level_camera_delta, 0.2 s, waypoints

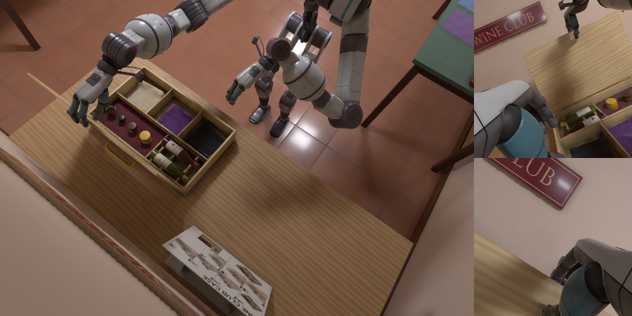R -423 938 538, -28 88 -38, -53 -47 -70, 27, tips 21 35 153, 30 82 155, 6 82 154. L 79 1080 758, -33 93 -14, 57 31 76, 45, tips 22 -25 153, 30 -91 155, 6 -91 154. Base. Camera 2197, 7 91 40, 100 -8 0

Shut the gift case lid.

R507499509500499500499t500500500i501498500m500500500 L500500500501500500501t500500500i500500500m500500500 B500500500
